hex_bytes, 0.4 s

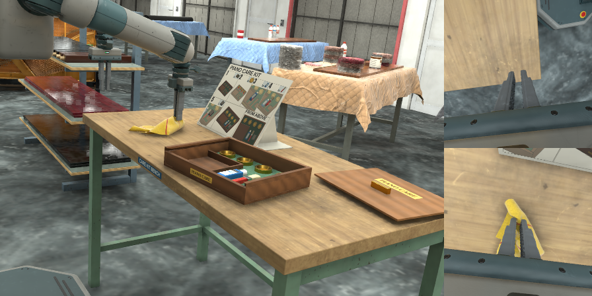R -141 471 1999, 0 100 0, 56 0 -83, 10. L -472 398 2130, 0 100 1, -84 0 -54, 13. Base. Camera 526, 2 28 96, 100 -9 0

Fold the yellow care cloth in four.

98280F8B3800800800F55800800800800800800E54800800800
